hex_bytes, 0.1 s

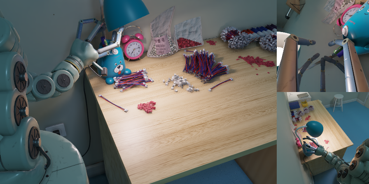R -103 427 894, 47 -25 85, -88 -5 47, 33, tips 0 -51 188, 40 -13 192, 5 7 165, -5 7 165, -17 -6 191. Camera 634, 0 63 77, 100 0 0

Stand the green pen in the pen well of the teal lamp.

800800800800800800CB68007D8803800800800800800800800800800800800800
